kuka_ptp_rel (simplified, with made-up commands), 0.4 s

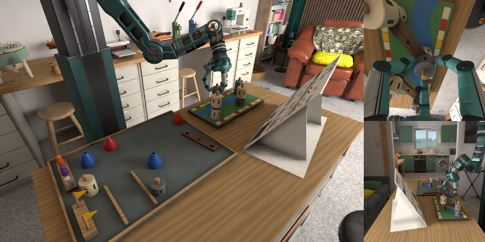R joints -35 28 87 -38 -99 -119, 500 210 98, 0 0 -100, -79 61 0, 42, tips 0 -29 152, 26 15 152, -25 15 152. Torso joints 720. Base. Camera 829 -546 470, -47 68 -56, 83 56 -2

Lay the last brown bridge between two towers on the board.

PTP_REL {A1 -0.01, A2 0.13, A3 0.17, A4 -0.03, A5 -0.25, A6 -0.18}
GRIP(48.7)
